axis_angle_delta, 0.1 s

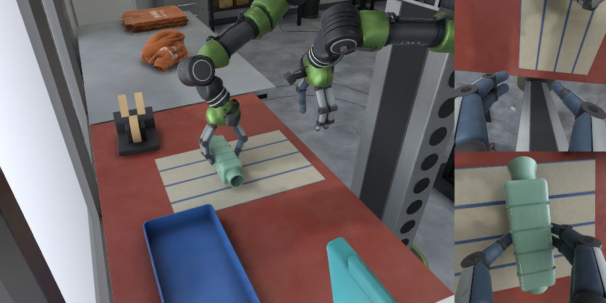R 492 -4 54, 14 25 -96, 99 -5 13, 51, tips 0 -33 145, 12 35 146, -12 35 146. L 291 89 176, 0 2 -100, -1 -100 -2, 70, tips 0 44 145, 12 -43 146, -12 -43 146. Base. Camera 752 764 635, -27 -77 -57, -93 36 -4

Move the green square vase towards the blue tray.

right position: 0.0 0.0 -1.2; rotation: 0.22 -0.93 0.28 0.1; gripper: 3.6; thumb: 0.0 1.8 -0.5; index: 0.0 -1.6 -0.4; middle: 0.0 -1.6 -0.3
left gripper: 7.0; thumb: 0.0 0.0 0.0; index: 0.0 0.0 0.0; middle: 0.0 0.0 0.0
base: 0.0 0.0 0.0
